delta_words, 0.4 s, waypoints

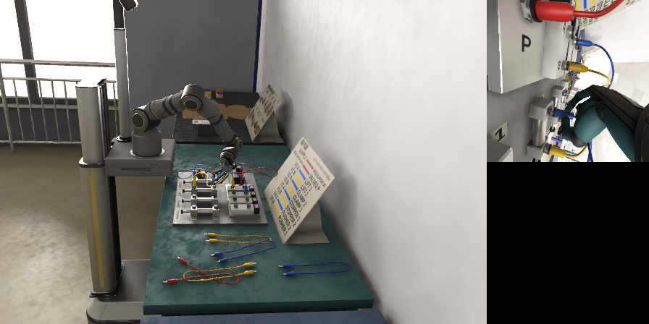R -89 763 1572, -70 62 -36, 38 -11 -92, 1, tips 13 30 90, 17 49 92, 6 38 53. Base. Camera 832, 2 39 92, 100 -6 0

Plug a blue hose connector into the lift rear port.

R right 2 away 1 tipaway 0 open 6t500495499i498503499m500500500 B500500500
